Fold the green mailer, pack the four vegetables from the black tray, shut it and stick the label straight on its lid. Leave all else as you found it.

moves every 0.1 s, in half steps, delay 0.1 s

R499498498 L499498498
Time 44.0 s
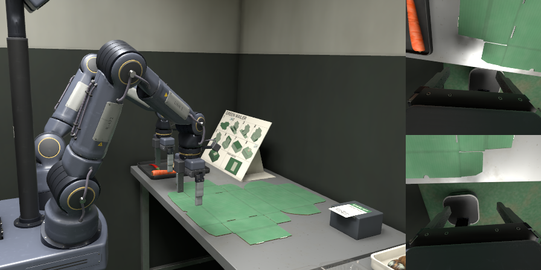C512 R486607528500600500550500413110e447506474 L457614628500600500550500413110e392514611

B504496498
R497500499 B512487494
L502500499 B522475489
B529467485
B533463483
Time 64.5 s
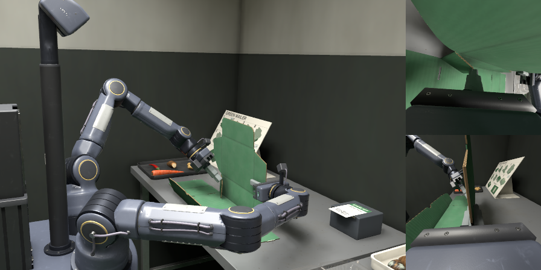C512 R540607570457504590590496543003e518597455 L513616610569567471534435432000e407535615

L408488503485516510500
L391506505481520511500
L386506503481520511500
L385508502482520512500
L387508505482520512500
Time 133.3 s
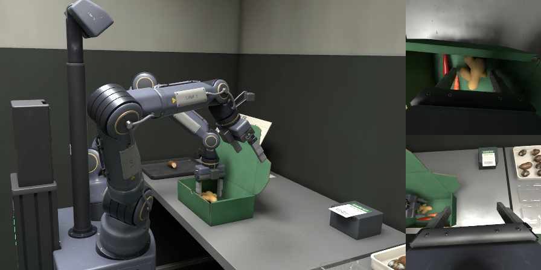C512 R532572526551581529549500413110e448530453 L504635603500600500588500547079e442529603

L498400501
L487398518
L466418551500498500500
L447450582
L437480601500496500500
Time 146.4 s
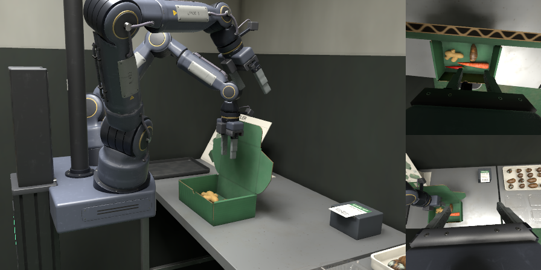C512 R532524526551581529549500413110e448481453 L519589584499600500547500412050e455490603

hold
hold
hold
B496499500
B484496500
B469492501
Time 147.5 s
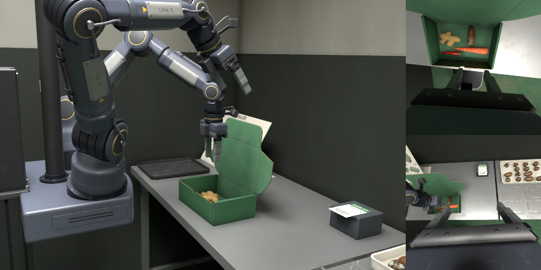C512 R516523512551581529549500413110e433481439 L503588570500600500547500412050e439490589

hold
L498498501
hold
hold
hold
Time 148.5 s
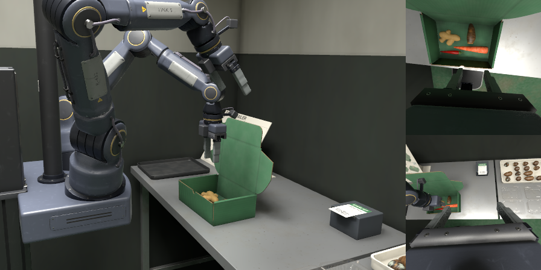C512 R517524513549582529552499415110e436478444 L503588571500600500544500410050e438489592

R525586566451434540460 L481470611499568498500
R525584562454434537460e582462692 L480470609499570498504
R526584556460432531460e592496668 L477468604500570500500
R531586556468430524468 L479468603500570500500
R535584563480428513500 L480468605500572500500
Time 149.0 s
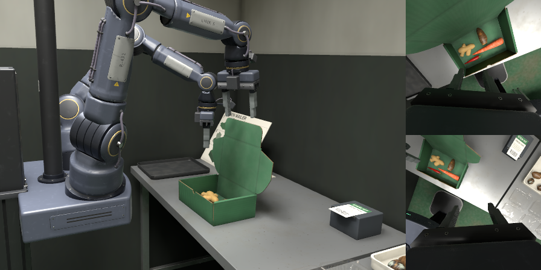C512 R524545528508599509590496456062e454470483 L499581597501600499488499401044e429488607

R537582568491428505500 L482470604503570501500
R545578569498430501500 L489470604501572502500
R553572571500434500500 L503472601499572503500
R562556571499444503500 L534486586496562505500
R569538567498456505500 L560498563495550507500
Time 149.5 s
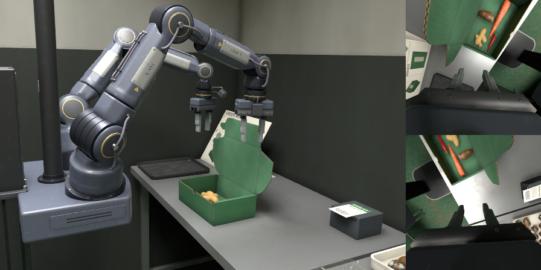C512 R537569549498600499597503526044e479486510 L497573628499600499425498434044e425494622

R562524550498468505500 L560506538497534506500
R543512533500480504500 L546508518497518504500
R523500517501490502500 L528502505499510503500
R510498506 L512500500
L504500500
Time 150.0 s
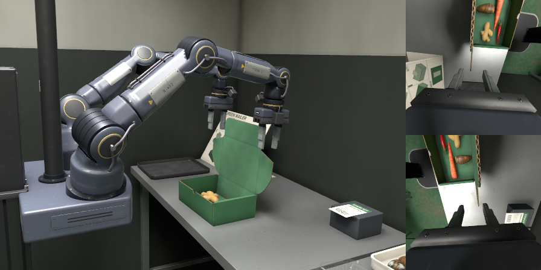C512 R550574559493600497588508546044e489500518 L510574636493600496412492453044e437506623

R500498500500500500500
hold
hold
hold
hold
L498498496
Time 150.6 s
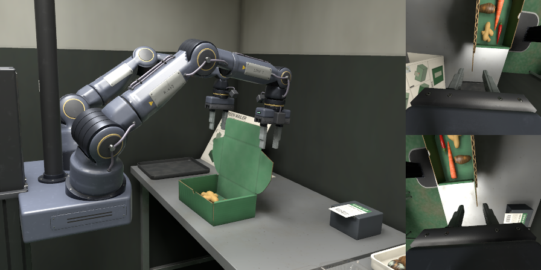C512 R550574560493600497588508546044e490501519 L510574636493600496412492454044e438507622

hold
L498498496
hold
hold
R506522503 L498524501500498500500
R515548506499500498500 L496552502500494500500
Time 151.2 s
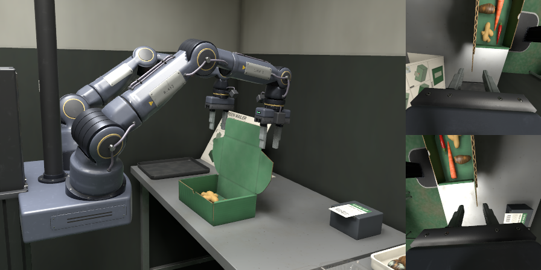C512 R551576560493600497588508546044e491502520 L510576636493600496412492453044e438507622

R511562503 L496564502
R499558498 L496558500
R493552495 L494552497
R493542495 L494542497
R496524497 L496522500
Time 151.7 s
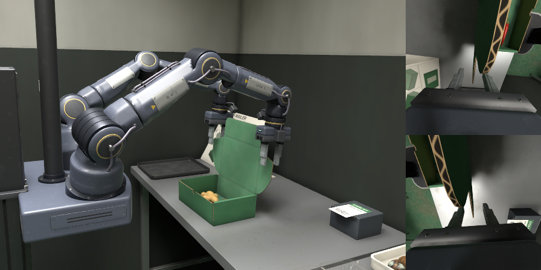C512 R552591560493600496588508546044e493507521 L510592636493600496413492451044e439512625

L497506499
hold
R496496497500500500460 L499498498500500500460
R496498497500500500460 L499498498500500500460
R497498499500500500460 L497498499500500500460
L497498499500500500464
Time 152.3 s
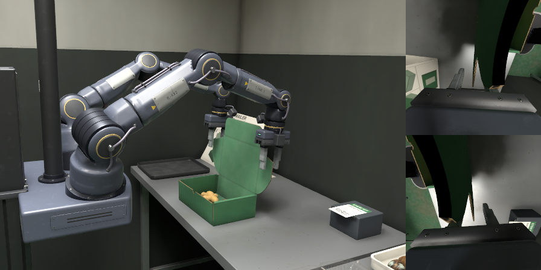C512 R552592560493600496588508546044e494508521 L510593636493600496413492451036e439512625

R499498498500500500460
hold
hold
hold
hold
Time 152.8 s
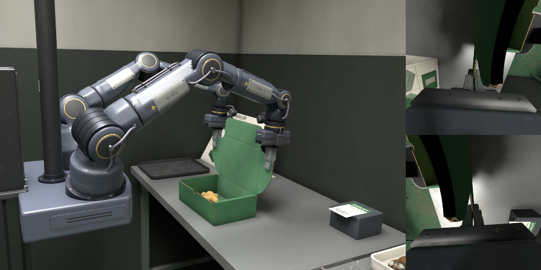C512 R552592560493600496588508546003e494508521 L510593636493600496413492451002e439512625

hold
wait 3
Le507494487
Le512488475
Le513488470
Le513490470
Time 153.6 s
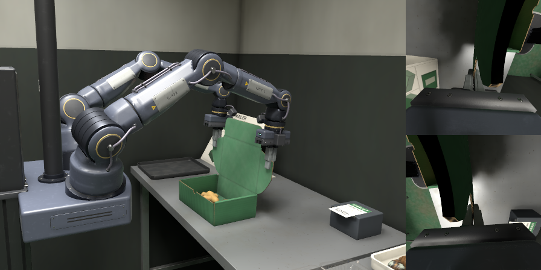C512 R552592560493600496588508546002e494508521 L510593636493600496413492451002e440511622

Le513490470
R496500497502506499500 L496498497502494499500e512490473
R491498496499520498500 L491498491502478499500e505486479
R483498493498540496500 L483498486503458501500
R471498493498562496500e479476512 L479496478505438502500
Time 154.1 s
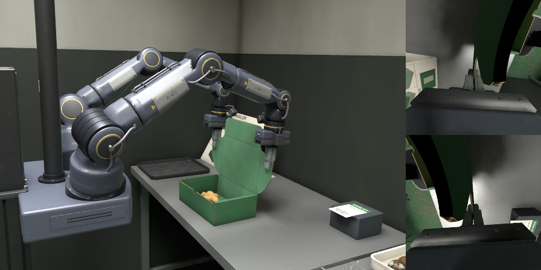C512 R551592560493600496591508541002e493507521 L509593636493600496417492445002e442507615

R463498495495576496500 L476496472506422503500
R460498502495586496500 L478498464506414503500
R460498506494588497500 L483498461506414503500
R461498512494588497500 L490498457505414504500
R462498518494588497500 L497498456505412504500
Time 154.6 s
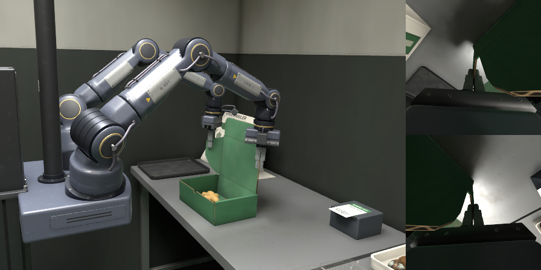C512 R542592559494600497596505472002e485499524 L504592629494600496473495404002e440498608

R467500523495584496500 L502498458505414504500
R471500525496578497500e470500537 L507500462504420503500
R478500526496572497500 L510500467504428503500
R478502519499556494500 L503502473505444497500
R473510501510528481500 L487510475511472483500
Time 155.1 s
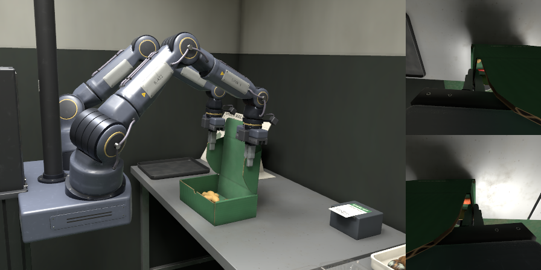C512 R534591566495600497545500411002e475496533 L505592618495600497552500415002e442495596

R465518485518508470500 L470518478518492470500
R459524479521500463500 L460524476519500464500
R460528476522500461500 L461528478521502463500
R462532477520498462500 L462530480521504463500
R468536479520496462500 L464534483521504463500
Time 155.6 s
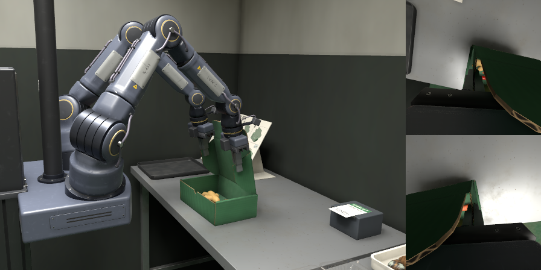C512 R526596563523597512538503407002e463485528 L498597613523597513558497419002e432484588

R472536479518494463500 L467534486522506465500
R478536480515492465500 L473534488522508470500
R484534484513492465500 L479534491521506472500
R486536487513494465500 L480534493520506471500
R488536491514496467500 L484536495520504471500e560574440
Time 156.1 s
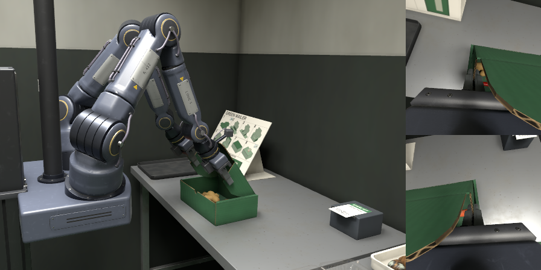C512 R519606558554579530545503411002e464485528 L491606610554579529552496415002e438487569

R489532492511498471518 L486530496518504474500
R494518497506498485500 L492516498508502486500
R497506499503500496500
R500500500
hold
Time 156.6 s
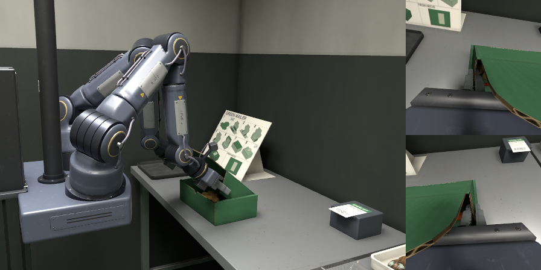C512 R517612556567564537548501412020e470497538 L488612609567564537549499413002e448501559

hold
R494494497
R477478487
R462462477503498505500
R455452468511494528500
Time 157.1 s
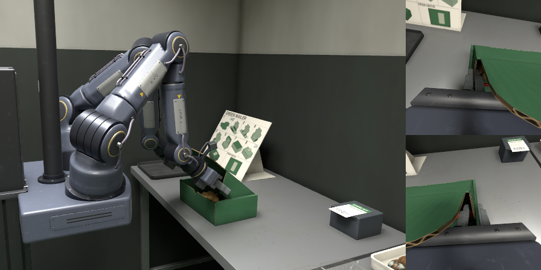C512 R514609554567564538548502412020e468492534 L488612609567564537549498413002e448501559

R461456467518492545500
R478470473518492541500 L499500498500500500500
R491484484513492532500e529482386
R498490492511494528500e524494407
R498490492511494528500e525504404
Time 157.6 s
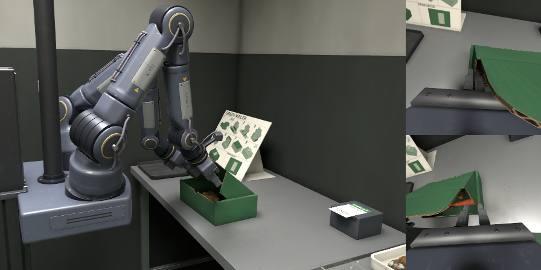C512 R508601548541576551548529417020e475480498 L488612609567564537549499413002e448501559

R497490490512494530500e530514392
R495492491510494526530e528522398
R497494495508496519500
R496496497506496511500
R493502499503496510500
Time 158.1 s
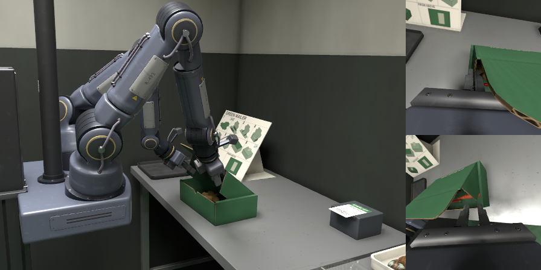C512 R507599546521578559543546423020e481485474 L488612609567564537549499413002e448501559

R485510501501494513500
R489504501502496512500
R509486495507502508500e523582387
R511482496507502505500e514572408
R506488494506500506500e508560436
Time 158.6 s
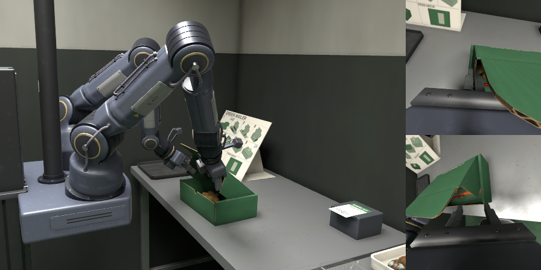C512 R507599545513578561540552425050e487499454 L488612609567564537549499413002e448501559

R497492499505498509500e507550455
R496494500506498511500e505546463
R497496499506498511500
R497496499504496511500
R497494499503498510500e502532478
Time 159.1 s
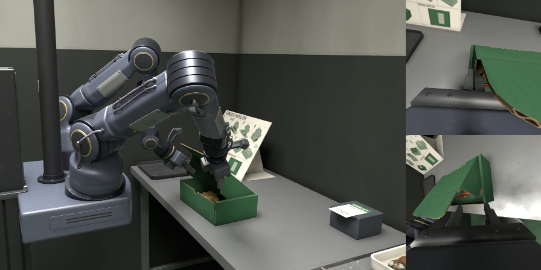C512 R508597544505576565536559428050e489515439 L488612609567564537549499413002e448501559

R496494497505498509500
R496494500505498509500e502526483
R497494499511496528500e508566473
R499488503523490558500
R500480504532484576500
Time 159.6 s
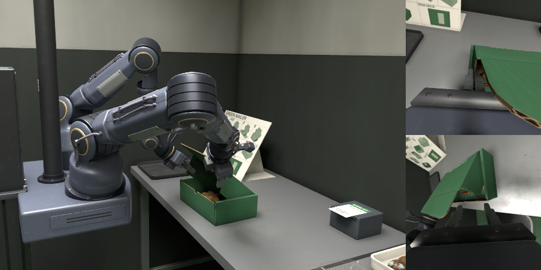C512 R508596544488570570525571434050e491534432 L488612609567564537549499413002e448501559

R502476508534482579500
R503476510533484580500
R505476509533484580500
R508476507533484580500e518616554
R512474505532484578500e512608560
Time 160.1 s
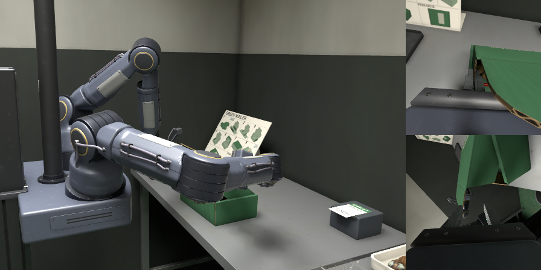C512 R510589545441516579470587460050e497569440 L488612609567564537549499413002e448501559

R508480502524488560500
R501492502510494526500
hold
hold
hold
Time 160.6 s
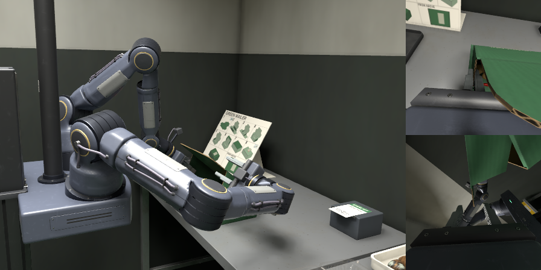C512 R512586545436483575444577469050e497578445 L488612609567564537549499413002e448501559

hold
hold
R496498505
hold
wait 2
R485494518
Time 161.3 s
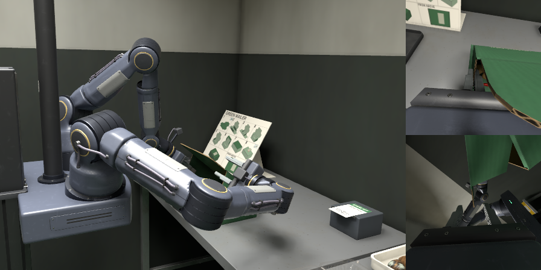C512 R512586546436484575444577469050e498578446 L488612609567564537549499413002e448501559

R472490536
R468490542502498499500
R474492535
R483494519500500500500
hold
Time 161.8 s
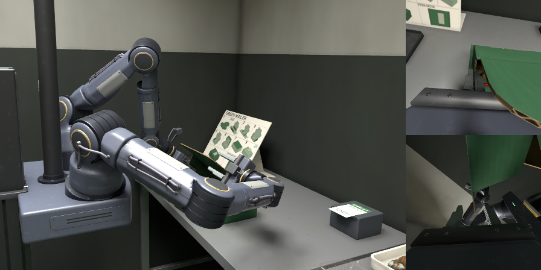C512 R505584554435483574445577469050e499579448 L488612609567564537549499413002e448501559

R498498501
R498498501500500500460
R498498501500500500460
R498498501500500500460
hold
R496498500500500500460
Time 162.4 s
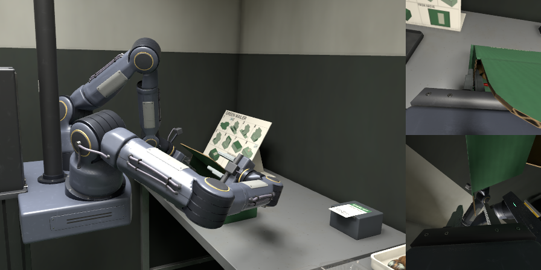C512 R506584554435483574444577469035e499578448 L488612609567564537549499413002e448501559

R497500499500500500473
R498500501
hold
hold
hold
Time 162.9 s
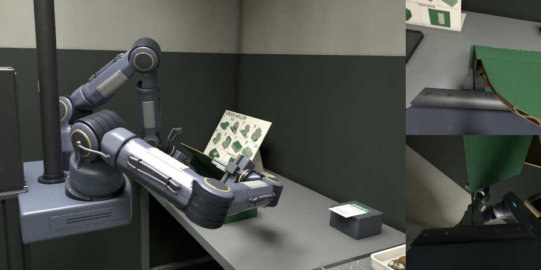C512 R506585554435483574444577469002e499579448 L488612609567564537550499413002e448501559

L497500499499500498516
hold
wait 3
L498498501
L489488497
L474472487
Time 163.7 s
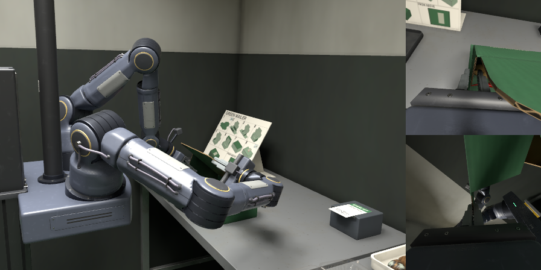C512 R506584554435483574444577469002e499579448 L488612609567564537549498413018e448500558

L465450487497500506500
L465430499488500520500
L476428515482500533500
L492434532477500542500
L506440545475502546500
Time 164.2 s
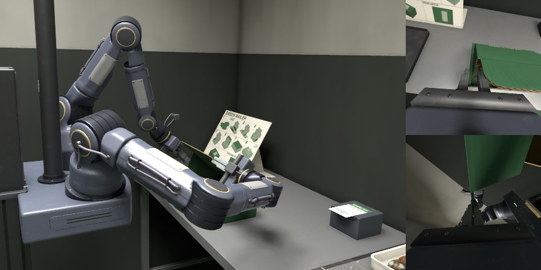C512 R505584554436483575444577469002e499579448 L481597608555578530549499413018e423477572

L521444543474502548500
L534448534473500551482
L555472504476500543500
L578508471482500530500
L589532451486500524500
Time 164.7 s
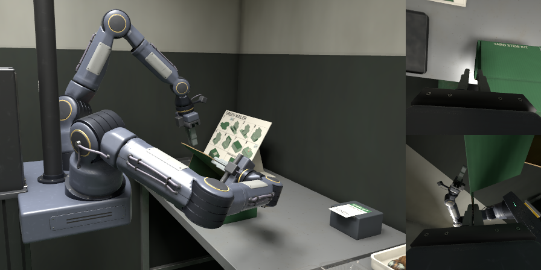C512 R506584554436483575444577469002e499579448 L489586615520597511549500413016e421477591

L592538447487500523500
L581546456491500516500
L567562463492500511500
L547566477496500505500
R496500500499500498500 L527560487
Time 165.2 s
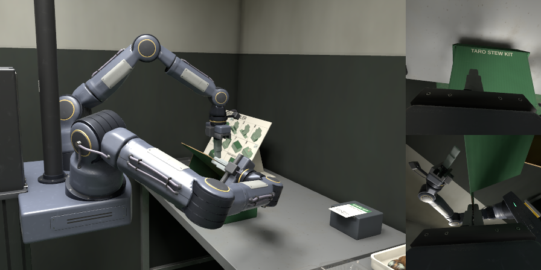C512 R506584554435483574444577469002e499579448 L512598603501600500549500413000e446497588

R492506498508500482500e497510504 L511544494
R488514495521500459500 L502528499
R485524494532500442500 L498514501
R487532493538500429500e494522506 L498506501
R492536498542500422500e492524507 L498502501
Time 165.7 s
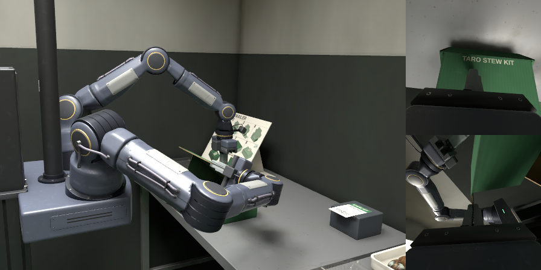C512 R503588553431491572472595485002e497583449 L516609601500600500549500413000e452505588

R496540500547500415500e492524507 L498502501
R500540504547502415500e488526502 L497504499
R507540508546502418500e488526502 L496506500
R512538509546502418500e486528503 L496510500
R516534512543502424500e483530502 L496514500
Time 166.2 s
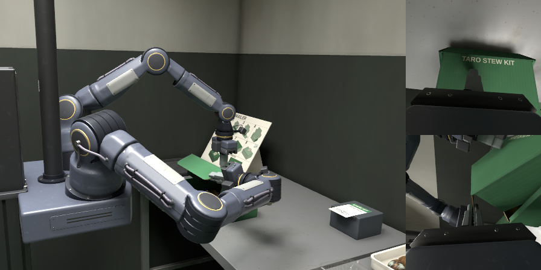C512 R504600553433513573545585526002e494589449 L516610601501600500549500413000e453506588

R518530515541502430500e483530502 L497516499
R518528515536502437500e487522501 L497518499
R514524513527504453500e491510496 L500520500
R508520511519504469500e494504494 L502520504
R502516508514504481500e491510496 L502520504
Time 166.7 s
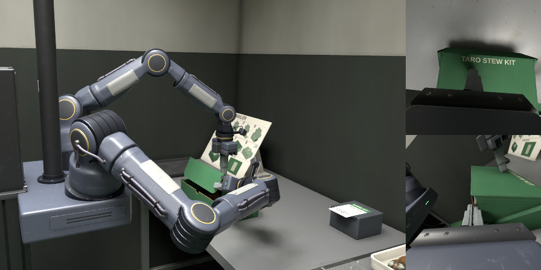C512 R508608555444525579581537546002e491593449 L517611601501600500549500413000e454508588

R498514505510502485500e487516498 L502520504
R497512504509502488500e489512497 L498520501
R495514503509502488500e493506495 L496518500
R495512503508502489500e493502492 L496518500
R494512501507502492500e493500492 L496518500
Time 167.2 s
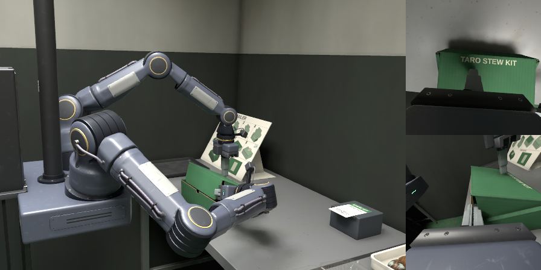C512 R508614556448526581585522548002e489595448 L517613602500600500549500413000e455509589

R491508500e494502494 L493516499
R491506500e495504496 L492514498
L490510499
R496498500502500499514 L490506499
R496496500502500499508
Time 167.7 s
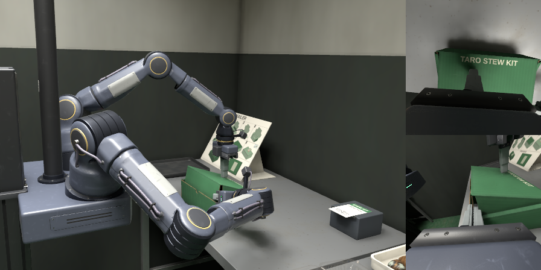C512 R507616555448526582586519548002e489595447 L517614601501600500549499413000e454509588

R495496498 L492506498
R502492487 L492506498
R515488473
R525486461 L489510497
R529484452 L485514494
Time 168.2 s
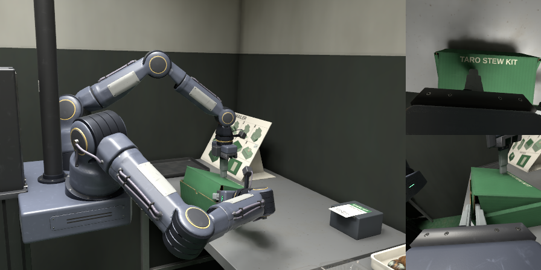C512 R509615552449526582586518548010e488594445 L517614601501600500549499413000e454508588

R549478448504514516500e488498482 L483520493
R576474447507534537500e476512481 L488520495
R592472447509544550500e475516484 L489522497
R593472454510546552500e477514487 L489520497
R591480466509546550500e481516494 L492518498
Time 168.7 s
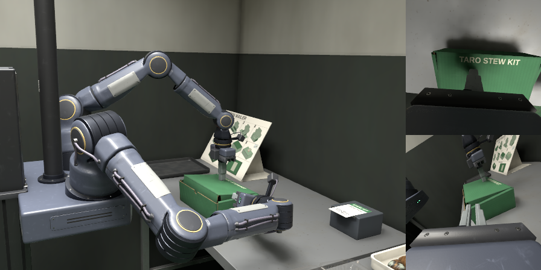C512 R526609538463511592588537531010e484594439 L515617600501600500549499413000e454509588

R592486477509544550520 L493516499
R595492487510546552500 L494514501
R591496496510546552500 L494516501
R594500501510548552500
R594504505508548552500
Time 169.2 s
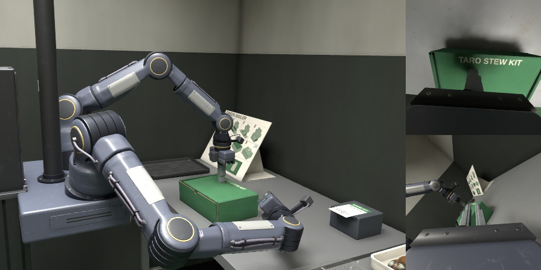C512 R554606532508493599563578500015e480598439 L515619600502600500549499413000e455509588

R591506507510546552500 L493500499
R590508506510546552500 L491478500
R587508505507546551500 L482454510
R584506504507548551500 L473438522
R577506503507544546500 L465450528
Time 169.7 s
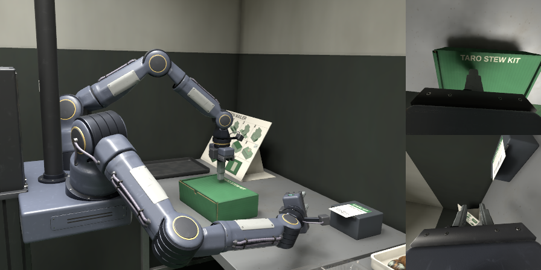C512 R578608533547499588521597490030e483597441 L513614601501600500549500413000e453506588

R564506504508536539500 L465468528
R544504501505524525500 L472482524
R519500501500512512500 L484490513
R505500502498506505500 L492496507
hold
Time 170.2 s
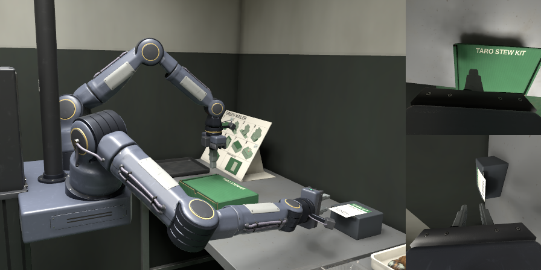C512 R593610533569513572488599494030e491589444 L506606607501600500549499413000e446498592

hold
R496496502
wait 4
L496500502
hold
hold
R516516509500502500500 L498498501
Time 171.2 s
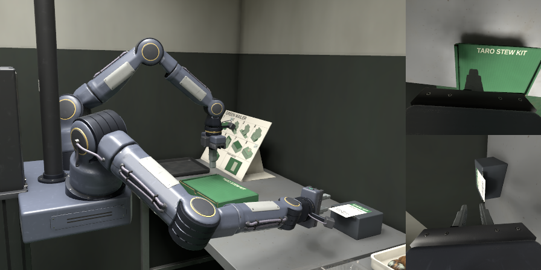C512 R593610533569513571487599494030e491589444 L506606607501600500549500413000e446498592

R535536517502504499500
R542542523502504499500
R541538521500506500500
R540524519
R537512518
